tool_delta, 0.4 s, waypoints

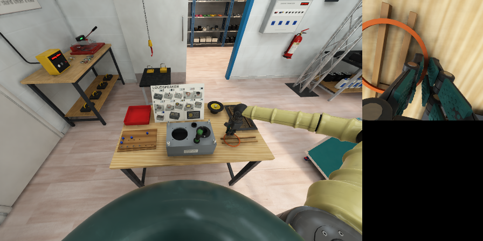R 371 747 546, 1 100 0, -6 0 100, 10. Base. Head -5 48. Camera 777, 0 74 67, 100 0 0

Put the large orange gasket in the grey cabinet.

R577499382500500500490 B500500500 E500500
